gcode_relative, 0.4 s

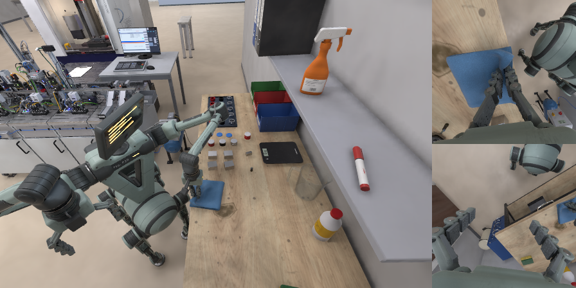R 467 -215 277, 0 0 -100, 0 100 0, 116. L 442 146 32, 1 0 -100, -77 -64 -1, 6. Camera 879 -119 826, -53 50 -69, 71 71 -4

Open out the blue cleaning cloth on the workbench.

T2 G91 G1 X6.5 Y5.9 Z16.1 A0.0 B0.0 C0.0 S1.5
